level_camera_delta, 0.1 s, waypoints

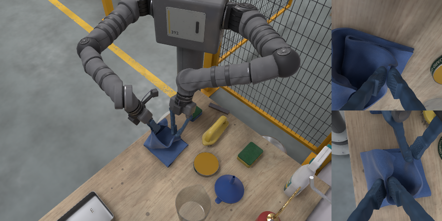R -90 976 601, 36 93 7, 69 -22 -69, 3. L -2 1011 594, -20 91 -37, 81 -6 -58, 2. Camera 1086, -4 82 57, 100 5 0

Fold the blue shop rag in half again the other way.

R512507489500500500497 L521530477506500500498
